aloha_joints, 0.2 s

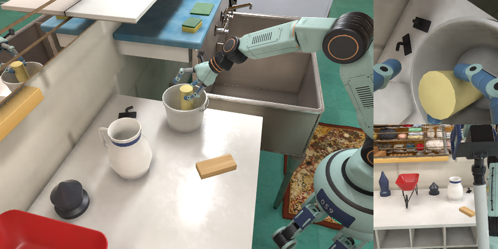R joints 67 26 91 59 30 108, 346 -589 181, 56 -43 -71, -56 43 -71, 64, tips 0 -51 147, 30 15 151, -32 16 150. Torso joints 280. Camera 783 177 832, -36 -63 -69, -86 51 -1
[1.165, 0.460, 1.591, 1.027, 0.520, 1.893, 0.45, 0.000, -0.051, 0.147, 0.030, 0.015, 0.151, -0.032, 0.016, 0.150, 0.280]

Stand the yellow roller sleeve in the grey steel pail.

[1.164, 0.462, 1.588, 1.025, 0.521, 1.895, 0.46, 0.000, -0.052, 0.147, 0.031, 0.016, 0.151, -0.033, 0.017, 0.150, 0.280]
